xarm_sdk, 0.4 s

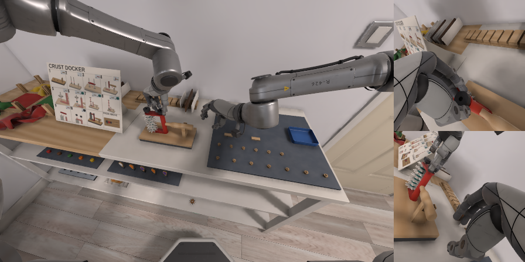R 577 -53 134, 31 28 -91, 66 62 42, 40, tips 14 23 134, 26 79 135, 7 79 136, -11 43 71. L 618 155 161, 0 0 -100, -66 -75 0, 22, tips 15 -30 134, 26 -68 136, 7 -68 135, -11 -47 60. Base. Head 0 46. Camera 137 0 530, 70 0 -72, 0 -100 0
right.set_servo_cartesian([576.8, -52.6, 133.9, 155.1, 0.4, 133.2])
right.set_gripper_position(325)
right.move_thumb(14.0, 22.8, 134.2)
right.move_index(25.9, 78.8, 135.4)
right.move_middle(6.7, 78.6, 135.8)
right.move_ring(-10.8, 43.1, 71.3)
left.set_servo_cartesian([617.5, 154.9, 161.2, -179.9, 0.3, -41.2])
left.set_gripper_position(177)
left.move_thumb(15.2, -30.3, 134.3)
left.move_index(26.1, -67.8, 135.6)
left.move_middle(7.2, -68.5, 135.3)
left.move_ring(-11.0, -47.0, 60.3)
base.move(0.0, 0.0, 0.0)
head.move(0.1, 45.7)

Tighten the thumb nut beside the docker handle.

right.set_servo_cartesian([576.8, -52.4, 134.0, 155.2, 0.4, 133.2])
right.set_gripper_position(328)
right.move_thumb(14.1, 22.3, 134.2)
right.move_ring(-10.8, 43.1, 71.4)
left.set_servo_cartesian([618.0, 155.5, 160.5, -179.9, -0.3, -76.2])
left.set_gripper_position(58)
left.move_thumb(14.2, -45.3, 130.3)
left.move_index(25.0, -59.9, 133.7)
left.move_middle(6.2, -63.0, 133.5)
left.move_ring(-11.0, -47.1, 60.4)
base.move(0.1, 0.2, 0.0)
head.move(0.2, 45.6)
